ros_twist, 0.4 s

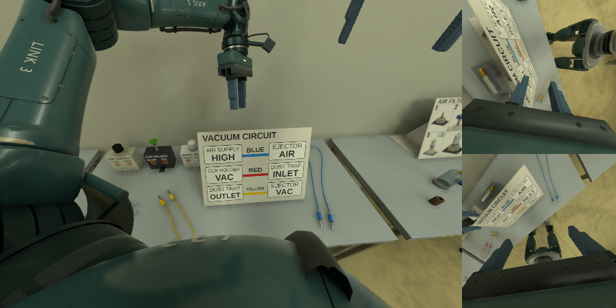R 452 -69 562, 0 0 -100, 0 -100 0, 110. L 486 179 386, -38 -24 -90, -93 14 35, 40. Base. Head 24 46. Camera 103 33 603, 64 28 -72, 40 -92 0

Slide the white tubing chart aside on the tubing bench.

right_twist: {linear: {x: 0.000, y: 0.000, z: 0.000}, angular: {x: 0.00, y: 0.00, z: 0.00}}
right_gripper: {position: 0.110}
left_twist: {linear: {x: 0.145, y: -0.002, z: -0.165}, angular: {x: -0.29, y: 0.28, z: 1.40}}
left_gripper: {position: 0.040}
cmd_vel: {linear: {x: 0.000, y: 0.000}, angular: {z: 0.000}}
head: {pan: 0.00, tilt: 0.00}
